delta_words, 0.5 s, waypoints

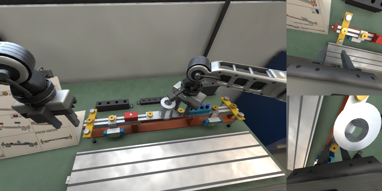R 165 392 290, 0 100 1, -69 -1 72, 33. L -242 312 180, 0 100 0, 99 0 12, 46. Base. Head -7 46. Camera 507, 0 72 70, 100 0 0

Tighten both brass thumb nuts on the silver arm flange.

R right 0 ccw 65 L right 1 tipaway 0 B500500500
